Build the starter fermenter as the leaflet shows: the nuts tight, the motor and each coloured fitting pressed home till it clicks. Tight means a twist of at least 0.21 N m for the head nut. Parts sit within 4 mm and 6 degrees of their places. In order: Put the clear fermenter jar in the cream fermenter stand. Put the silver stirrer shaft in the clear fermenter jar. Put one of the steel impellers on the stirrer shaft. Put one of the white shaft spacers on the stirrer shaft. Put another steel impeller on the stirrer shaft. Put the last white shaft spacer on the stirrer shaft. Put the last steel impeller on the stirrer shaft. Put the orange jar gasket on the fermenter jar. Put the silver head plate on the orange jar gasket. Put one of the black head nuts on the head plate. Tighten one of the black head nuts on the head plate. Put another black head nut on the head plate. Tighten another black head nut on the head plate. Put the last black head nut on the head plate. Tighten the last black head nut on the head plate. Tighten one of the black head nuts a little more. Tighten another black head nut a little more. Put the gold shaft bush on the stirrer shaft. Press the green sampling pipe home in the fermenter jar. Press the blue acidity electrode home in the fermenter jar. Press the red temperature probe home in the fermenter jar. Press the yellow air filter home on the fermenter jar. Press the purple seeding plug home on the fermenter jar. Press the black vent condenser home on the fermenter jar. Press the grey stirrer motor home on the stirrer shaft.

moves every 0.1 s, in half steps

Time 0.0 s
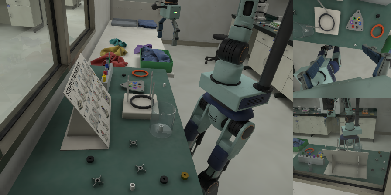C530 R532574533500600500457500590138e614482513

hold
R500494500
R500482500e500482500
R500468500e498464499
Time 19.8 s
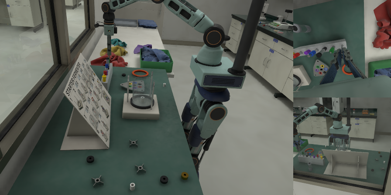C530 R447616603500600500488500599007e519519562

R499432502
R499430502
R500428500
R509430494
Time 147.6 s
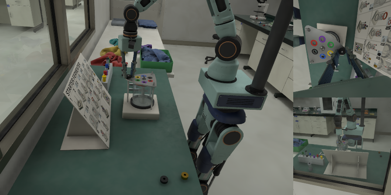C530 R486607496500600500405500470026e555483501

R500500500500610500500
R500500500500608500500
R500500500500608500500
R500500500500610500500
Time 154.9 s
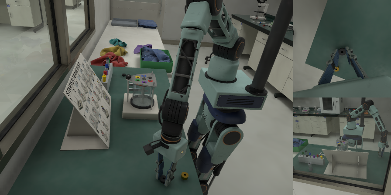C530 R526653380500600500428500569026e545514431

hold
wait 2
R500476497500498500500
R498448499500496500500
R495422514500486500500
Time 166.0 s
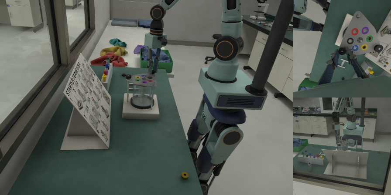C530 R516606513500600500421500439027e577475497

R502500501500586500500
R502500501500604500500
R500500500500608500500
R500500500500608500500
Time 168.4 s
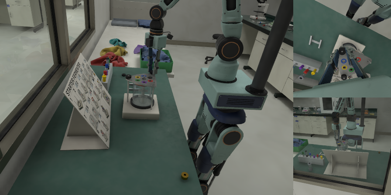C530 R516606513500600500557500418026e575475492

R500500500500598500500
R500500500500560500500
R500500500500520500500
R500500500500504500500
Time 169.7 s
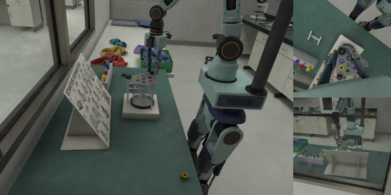C530 R516606513500600500582500443038e575475492

R500500500500394500500
R502500501500394500500
R502502501500396500500
R499502502500396500500
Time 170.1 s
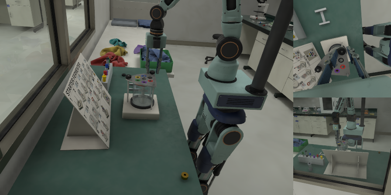C530 R516607513500600500598500518038e576475493

R500500500500394500500
R500500500500396500500
R500500500500396500500
R500500500500396500500
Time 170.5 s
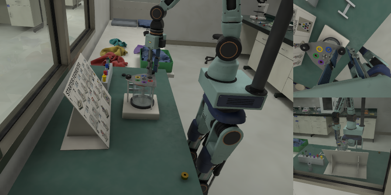C530 R516607513499600500555500583038e576475494

R499500502500396500500
R499500502500396500500
R500500500501396498500
R500500500501396498500
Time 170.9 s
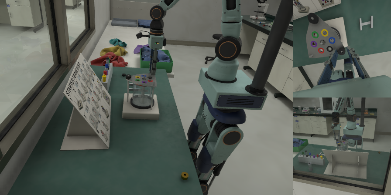C530 R516607513500600500480500598038e576475495

R498500499500396500500
R500500500500394500500
R502500501500396500500
R500500500500396500500
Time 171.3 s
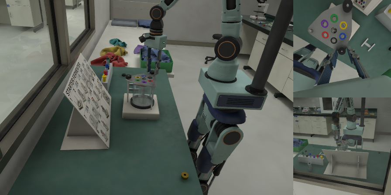C530 R516607513500600500416500555038e576475496

R500502500500396500500e504500512
R500500500500396500500
R500500500500396500500
R500500497500396500500
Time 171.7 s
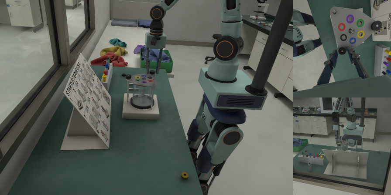C530 R516607513500600500402500479038e577475498

R500500500500400500500
R502498501500432500500
R500500500500468500462
R498500499
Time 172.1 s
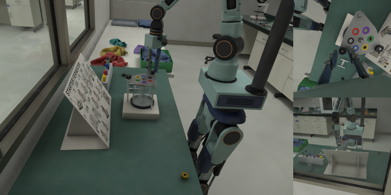C530 R516607513500600500426500433035e577475499

R500500500500510500500
R502500501500550500500
R502498501500586500500
R502498501500604500500
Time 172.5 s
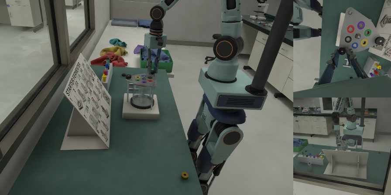C530 R516607513500600500408500461026e577475498

R502500501500608500500
R502498501500608500500
R502498501500604500500
R500498500500606500500
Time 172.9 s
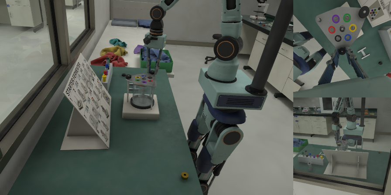C530 R516607513500600500408500540026e576475497

R500498500500604500500
R500498500500604500500
R500498500500604500500
R500498500500606500500
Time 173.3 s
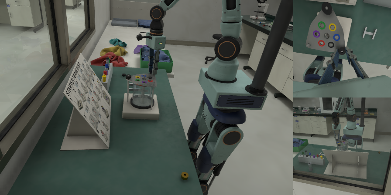C530 R516607513500600500464500593026e576475495

R497498500500606500500
R497498500500604500500
R497498500500604500500
R499498502502604501500
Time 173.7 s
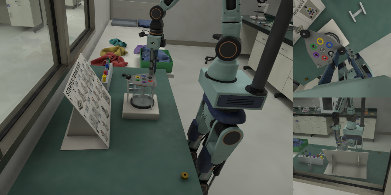C530 R516607513500600500542500591026e575475494

R499498502502606501500
R499500502500606500500
R499500502500606500500
R499500502500606500500
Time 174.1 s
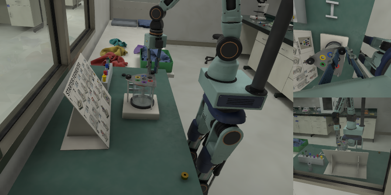C530 R516607512500600500594500533026e575475493

R500498503500604500500
R500498503500604500500
R500498503500606500500
R500498503500606500500
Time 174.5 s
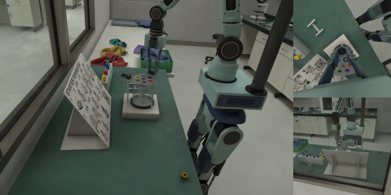C530 R516607512500600500590500456026e575475492

R500498503501606498500
R500498503501606498500
R502498501500598500500
R502498501500562500500
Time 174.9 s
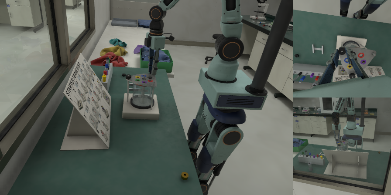C530 R516607513500600500533500406026e574475491

hold
hold
hold
R502498501500500500514
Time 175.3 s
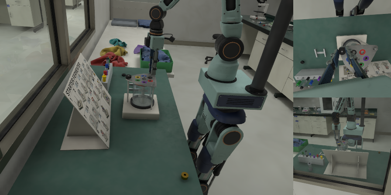C530 R516607513500600500524500403026e574475491

R500498503500492500512
R500498503500454500500
R500500500500416500500
R500500497500400500500
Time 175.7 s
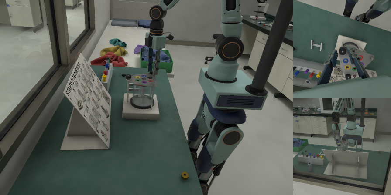C530 R516607513500600500561500421038e575475491

R501500498500396500500
R502500501500394500500
R502502501500396500500
R500502500500396500500e504500512
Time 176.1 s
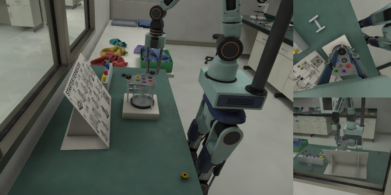C530 R516607513500600500599500489038e575475492

R500500500500396500500
R500500500500396500500
R501500498500396500500
R500500500500396500500
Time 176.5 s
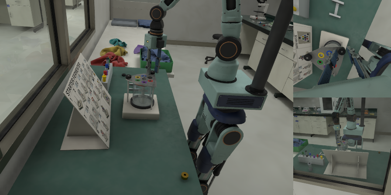C530 R516607513500600500578500563038e576475494

R500498500500396500500
R500500500500396500500
R500502500500394500500
R499502502500394500500
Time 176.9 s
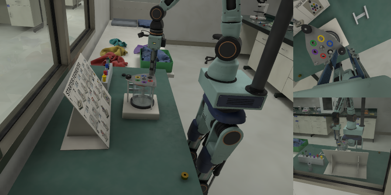C530 R516607513500600500509500600038e576475495

R499500502500396500500
R498500499500396500500
R498500499500394500500
R500500500500396500500
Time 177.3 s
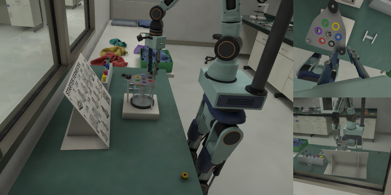C530 R516607513500600500436500577038e576475496

R501498498500398500500
R501498498500396500500
R500500500500394500500
R499500502500396500500
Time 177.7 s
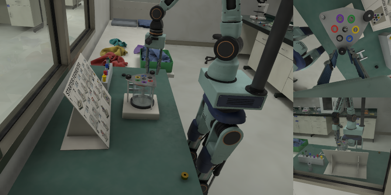C530 R516607513500600500400500509038e576475497

R499500502500394500500
R500500500500396500500
R500500500500402500500
R500500500500432500500
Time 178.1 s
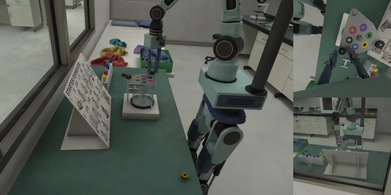C530 R516607513501600500421501439038e577475498

R500500500500466500462
R500500500499490502500
R500500500499512502500
R500500500500550500500
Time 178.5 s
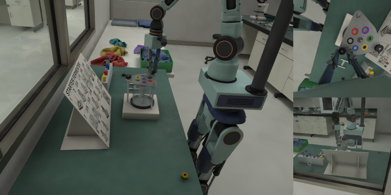C530 R516607513500600500421500439027e577475498

R500500500500586500500
R500500500500602500500
R500500500500606500500
R500500500500604500500
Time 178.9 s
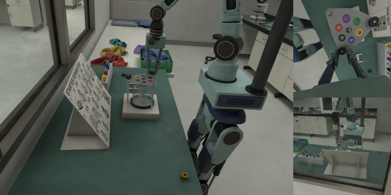C530 R516607513500600500401500510026e576475497

R500500500500606500500
R499500502500608500500
R499500502500606500500
R499500502500606500500
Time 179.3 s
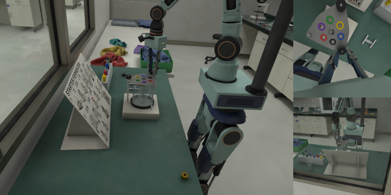C530 R516607513500600500438500579026e576475496

R499500502500604500500
R499500502500606500500
R499500502500608500500
R499500502500604500500
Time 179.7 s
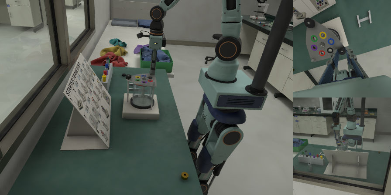C530 R516607513500600500514500599026e576475495

R499500502500604500500
R499500502500604500500
R499500502500606500500
R500500503500606500500
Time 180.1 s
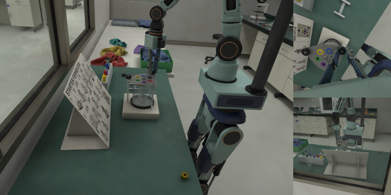C530 R516607512500600500581500559026e575475494

R500500503500606500500
R500500503500604500500
R500500503500604500500
R500500503500604500500
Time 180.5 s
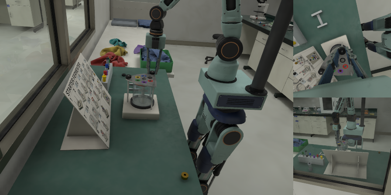C530 R516607512500600500599500484026e575475492

R499500504500606500500
R499500504500604500500e500500503
R500500503500606500500
R500500503500606500500
